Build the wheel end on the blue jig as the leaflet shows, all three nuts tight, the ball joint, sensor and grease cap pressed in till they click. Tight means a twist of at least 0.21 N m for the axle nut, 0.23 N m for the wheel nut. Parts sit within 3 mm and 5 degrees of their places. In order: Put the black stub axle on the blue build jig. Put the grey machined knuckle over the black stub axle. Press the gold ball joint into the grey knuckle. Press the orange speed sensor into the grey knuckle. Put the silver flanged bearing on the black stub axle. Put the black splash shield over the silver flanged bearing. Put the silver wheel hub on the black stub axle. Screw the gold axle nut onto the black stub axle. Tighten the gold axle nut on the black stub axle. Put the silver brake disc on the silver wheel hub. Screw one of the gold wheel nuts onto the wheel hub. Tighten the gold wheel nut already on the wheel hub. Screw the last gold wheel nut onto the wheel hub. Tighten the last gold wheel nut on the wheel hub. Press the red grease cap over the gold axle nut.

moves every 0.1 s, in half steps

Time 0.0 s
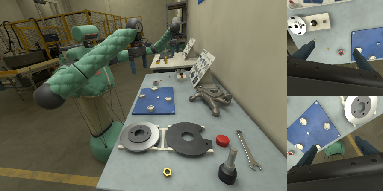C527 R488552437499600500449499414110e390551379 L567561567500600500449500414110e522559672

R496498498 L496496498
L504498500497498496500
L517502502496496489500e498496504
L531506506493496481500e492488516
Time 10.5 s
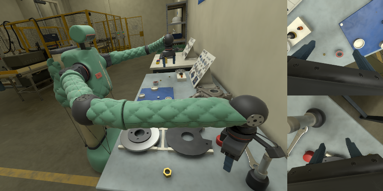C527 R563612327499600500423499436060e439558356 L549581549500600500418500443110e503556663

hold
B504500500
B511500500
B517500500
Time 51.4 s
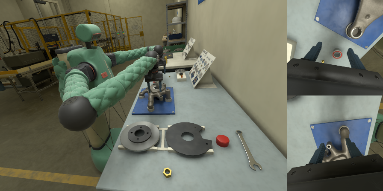C527 R509594445501600500400501504060e435555344 L529599547501600500401501488074e508560671

R548498428500494500500 L572494554501492498500
R549496430500494500500 L571492552500494500500
R547498429498494499500 L570492553500494500500
R545498429498494499500 L565492554501494498500
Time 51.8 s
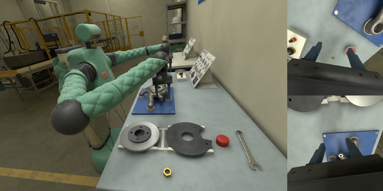C527 R520594429500600500400500499060e430556341 L545598559501600500401501483074e503560677

R543498430 L564492555501494498500
R542498431498496499500 L563494553501494498500
R544498430498494499500e502498501 L562496552498492499500
R548498428501494498500 L563496553498492499500
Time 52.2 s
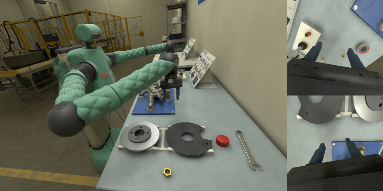C527 R530595414500600500400500495060e428556341 L559597570501600499402501478074e499561681

R545496429501494498500 L565492554501494498500
R542498427498494499500 L565492554501494498500
R544498428498494499500 L567492554501494498500
R545500433498494499500 L566494552501494498500e508496493
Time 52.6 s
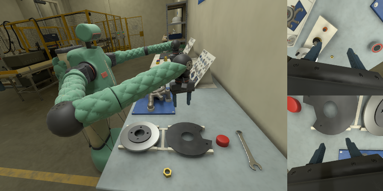C527 R540595398500600500400500491060e428557340 L574596582501600499404501474074e497561682

R546498431498494499500e523498511 L564494551500494500500
R544498432498496499500 L562494547500494500500
R535496446498496499500 L549496537501494498500
R521496466 L531498524
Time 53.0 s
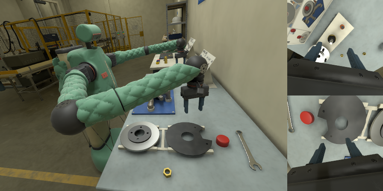C527 R550595384500600499401500487060e431556342 L587596592501600499405501469074e498560682

R509496482 L514498513
hold
R497496501
hold
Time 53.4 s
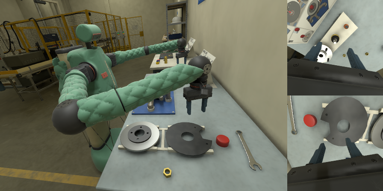C527 R551595382500600499401500486060e431556342 L589596594502600500405501469074e498560682

L498500499500500500466
L497510501
L496520505
L494532508499498502500
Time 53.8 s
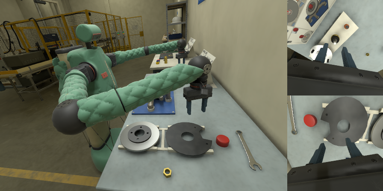C527 R551595382500600499401500486060e431556342 L589599594501600500405501469040e498561682

L494542508
L497546507e504514495
L497548505
L496546503
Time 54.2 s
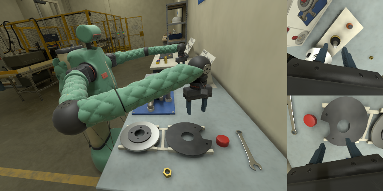C527 R551595382500600499401500486060e431557342 L589609596501600499405500468040e496564683

L496542500
L497534501500500500500
L498522499
L498510499
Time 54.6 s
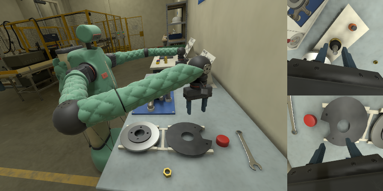C527 R551595382500600499401500486060e431557342 L588617596500600499405500468040e496567684

hold
hold
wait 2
L497494501500500500460
L498492499
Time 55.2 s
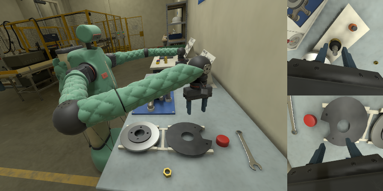C527 R551595382500600499401500486060e431557342 L588617596500600499405500468040e496567684

hold
hold
hold
hold
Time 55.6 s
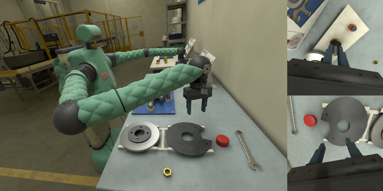C527 R551595382500600499401500486060e431557342 L588617596500600499405500468015e496567683

hold
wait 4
L496476500
L496454498
L496432498e516478485
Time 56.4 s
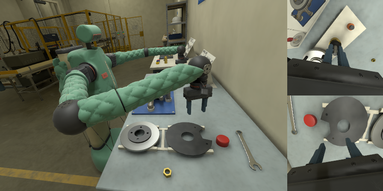C527 R551595382500600499401500486060e431557342 L588611595500600499405500468015e496566683

L496420498
L495418497
L492428494
L479446483502500501500
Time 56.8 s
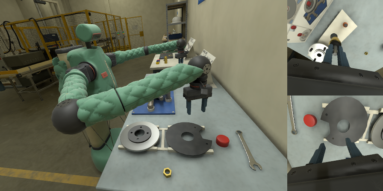C527 R551595382500600499401500486060e431556342 L587596595500600500405500468015e497560683

L463464471
L448480460
L440490454500502500500e507496495
L437494450
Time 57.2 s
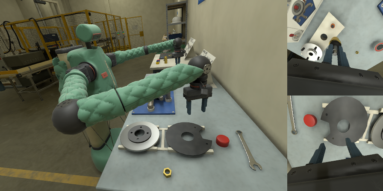C527 R551595382500600499401500486060e431556342 L576593586500600500405500469015e497559683

L437494450
L438496448499502502500
L441498452
L441496452
